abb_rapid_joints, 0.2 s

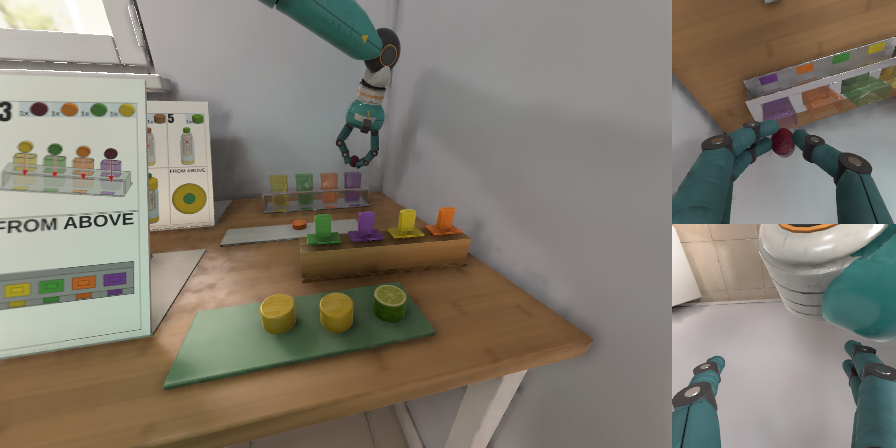R joints 161 -4 48 135 22 103 -7, 132 -310 431, 20 -9 -97, 44 90 1, 126, tips 0 -75 146, 12 74 147, -12 74 147. L joints 119 80 -113 76 -91 71 156, 581 527 129, 8 38 -92, -72 67 21, 17, tips 0 18 145, 12 -13 145, -12 -19 147. Torso joints 412. Base. Head 52 24. Camera 157 72 215, 57 72 -41, 78 -62 0
T_ROB_R: MoveAbsJ [160.7,-4.0,48.4,135.2,22.2,102.7,-6.7], vmax, fine, tool0;
T_ROB_R: g_MoveTo 126.1;
T_ROB_R: Set_thumb [0.0,-74.9,145.6];
T_ROB_R: Set_index [11.5,73.7,146.7];
T_ROB_R: Set_middle [-11.5,73.7,146.7];
T_ROB_L: MoveAbsJ [118.7,80.1,-113.4,76.0,-90.6,71.4,156.2], vmax, fine, tool0;
T_ROB_L: g_MoveTo 16.9;
T_ROB_L: Set_thumb [0.0,17.6,145.1];
T_ROB_L: Set_index [11.5,-13.5,145.1];
T_ROB_L: Set_middle [-11.5,-19.4,146.8];
Set_torso [411.6];
Set_base [0.0,0.0,0.0];
Set_head [51.6,24.0];

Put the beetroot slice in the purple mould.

T_ROB_R: Set_index [11.5,73.6,146.8];
T_ROB_R: Set_middle [-11.5,73.6,146.8];
T_ROB_L: MoveAbsJ [118.3,80.8,-113.7,77.4,-92.2,70.0,156.6], vmax, fine, tool0;
T_ROB_L: g_MoveTo 1.9;
T_ROB_L: Set_thumb [0.0,13.8,143.8];
T_ROB_L: Set_index [11.5,-13.1,145.0];
T_ROB_L: Set_middle [-11.5,-11.7,144.5];
Set_base [0.1,0.0,0.0];
